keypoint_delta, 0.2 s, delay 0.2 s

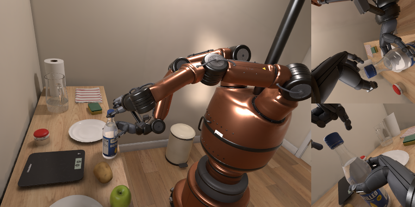R -126 526 678, -65 13 -75, -76 0 65, 59, tips 13 3 104, 18 75 105, 3 75 105, -10 75 102. L -122 416 681, -76 64 11, -14 1 -99, 41, tips 13 -2 104, 13 -76 105, 6 -37 62, -8 -34 55. Camera 650, 6 46 88, 99 -13 0

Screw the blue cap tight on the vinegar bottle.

R501501501515499486483499514t500481497i500515499m500515500r500512500 L514474498499500496500500505t500500500i499499500m500500500r500500500
